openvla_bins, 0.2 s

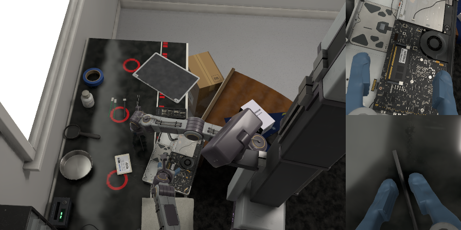R -176 82 1683, -10 36 93, 95 -24 19, 14. L -18 237 1482, 18 -21 96, 96 26 -12, 72. Base. Camera 1491, 4 -53 -85

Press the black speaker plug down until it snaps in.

128 128 129 128 128 128 0 128 128 128 128 128 128 255 128 128 128
